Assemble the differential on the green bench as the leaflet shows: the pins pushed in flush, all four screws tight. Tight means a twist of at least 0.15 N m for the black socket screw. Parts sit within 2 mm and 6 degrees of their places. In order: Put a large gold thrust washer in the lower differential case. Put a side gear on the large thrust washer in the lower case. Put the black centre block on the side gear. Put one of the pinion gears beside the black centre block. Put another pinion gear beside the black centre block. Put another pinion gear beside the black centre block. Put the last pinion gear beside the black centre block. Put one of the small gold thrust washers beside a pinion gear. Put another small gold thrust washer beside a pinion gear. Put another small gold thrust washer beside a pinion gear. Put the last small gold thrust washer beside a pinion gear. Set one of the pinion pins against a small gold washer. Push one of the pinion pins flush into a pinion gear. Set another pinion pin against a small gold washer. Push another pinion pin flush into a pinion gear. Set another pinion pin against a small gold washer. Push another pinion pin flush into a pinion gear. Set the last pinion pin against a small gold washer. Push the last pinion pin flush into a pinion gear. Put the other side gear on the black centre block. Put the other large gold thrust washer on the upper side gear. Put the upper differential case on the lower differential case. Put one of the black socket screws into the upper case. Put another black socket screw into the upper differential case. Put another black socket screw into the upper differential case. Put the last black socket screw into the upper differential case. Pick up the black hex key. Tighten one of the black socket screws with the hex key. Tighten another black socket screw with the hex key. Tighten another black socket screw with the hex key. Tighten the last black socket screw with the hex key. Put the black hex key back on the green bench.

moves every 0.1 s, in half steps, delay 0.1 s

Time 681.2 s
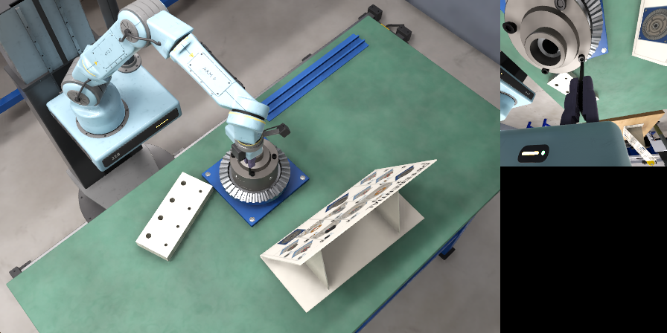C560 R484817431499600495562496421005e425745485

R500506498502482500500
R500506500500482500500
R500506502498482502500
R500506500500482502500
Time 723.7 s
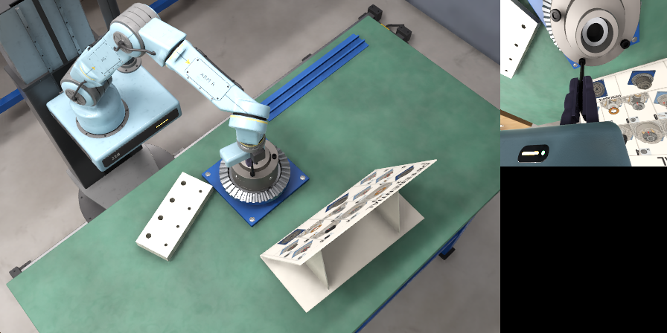C560 R485818432500600499585501553005e422744478

hold
hold
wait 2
R500500502
hold
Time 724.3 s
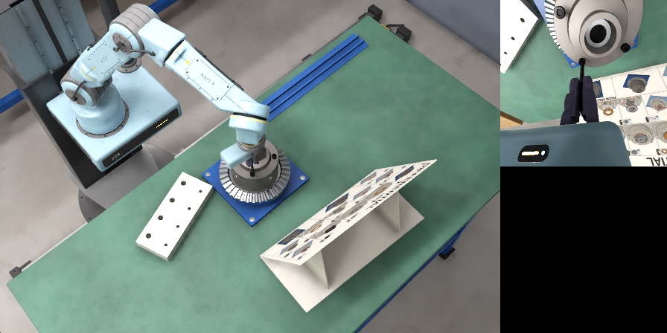C560 R485817432500600499584500555005e422744478

hold
R500502500
R498504502
R498504502
R500500500
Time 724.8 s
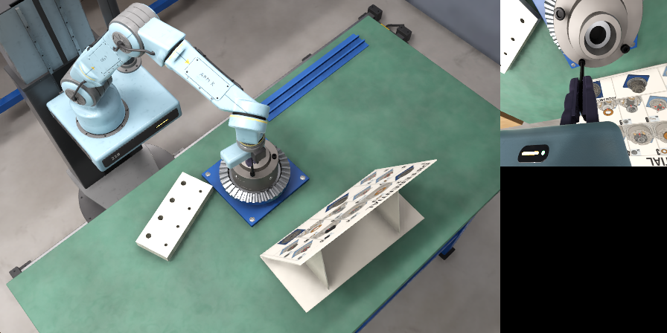C560 R485818432500600499584500555005e422744478

hold
hold
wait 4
R500502500
R500504500500506500500
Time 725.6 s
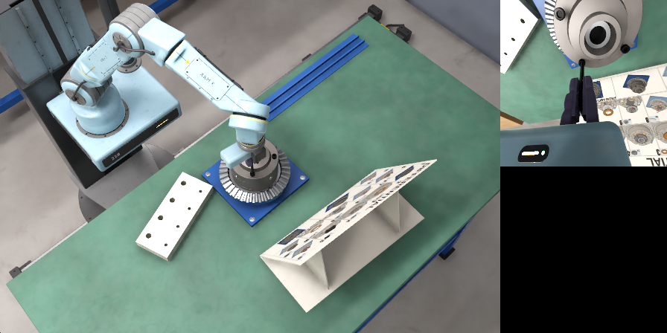C560 R485818432500600499584500555005e422744478

R500506500500522500500
R500506498500536500500
R500504498500540500500
R500504498500540500500
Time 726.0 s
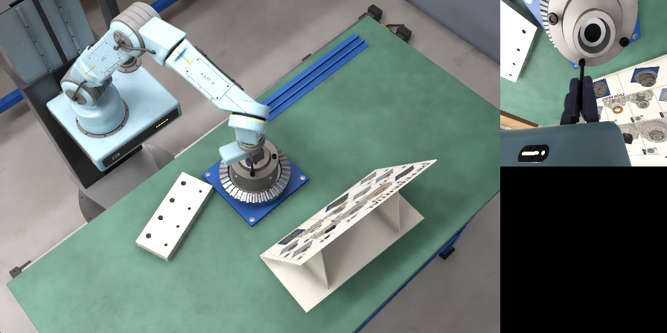C560 R485818432500600499592500538005e422744479

R500504500500542500500
R500504500500542500500
R502504500500540502500
R502504498502540502500
